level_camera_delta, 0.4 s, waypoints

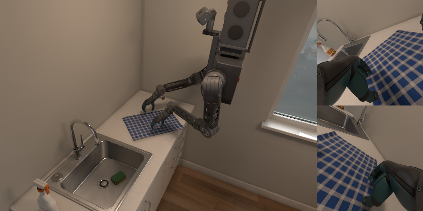R -19 1088 1549, 0 100 1, -95 0 -30, 50, tips 15 14 124, 21 79 125, 4 79 125, -13 80 122. L 61 1088 1322, -1 100 -1, 95 1 32, 51, tips 15 -14 124, 21 -79 125, 4 -79 125, -13 -80 122. Base. Camera 2060, 4 55 83, 100 -6 0

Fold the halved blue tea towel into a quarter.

R490505506500486501501t500500500i500500500m500500500r500500500 L513505508496488497499t500500500i500500500m500500500 B500500500
